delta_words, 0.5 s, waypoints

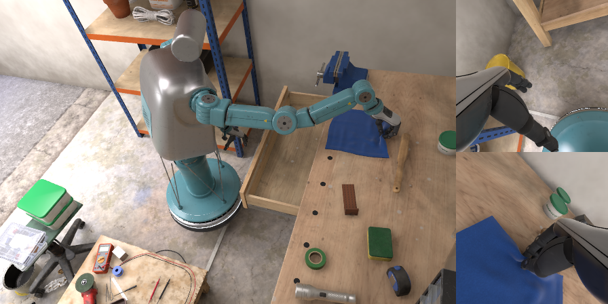R 409 1062 898, -4 100 2, 92 4 -39, 0, tips 15 37 124, 21 50 125, 4 49 125. L -209 1424 1231, -26 96 -12, -88 -29 -38, 96, tips 15 12 123, 21 -106 124, 4 -106 125. Camera 1960, -13 76 64, 98 17 0

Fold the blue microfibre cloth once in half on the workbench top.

R left 38 up 19 away 15 tipnear 8 tipright 18t506541478i497473485m501485491 L right 0 tipaway 0
